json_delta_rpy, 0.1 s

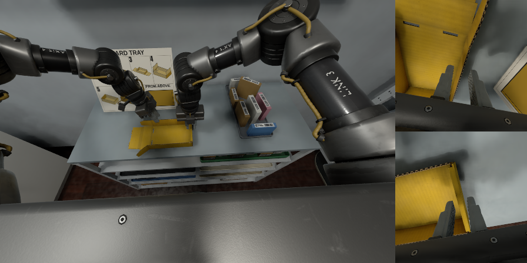R 469 9 71, 0 0 -100, 2 -100 0, 22. L 528 176 72, 1 -27 -96, 100 2 0, 26. Base. Head -3 58. Camera 119 -3 584, 53 -3 -85, -5 -100 0

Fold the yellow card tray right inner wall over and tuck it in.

{"right": {"position": {"x": -0.6, "y": -3.1, "z": -0.2}}}
